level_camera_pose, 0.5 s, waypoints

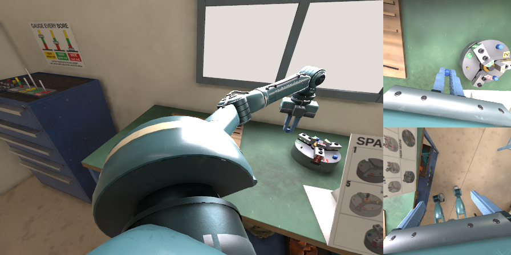R 451 155 -81, 0 100 0, 18 0 -98, 110. L 399 352 521, 0 100 1, 91 0 -42, 13. Base. Head 80 34. Camera 488, 0 56 83, 100 0 0
R613539230500600500518500402110 L600588380500600501591500458013 B500500500 E500500

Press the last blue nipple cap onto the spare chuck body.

L600588380500600500591500458008 B576440531
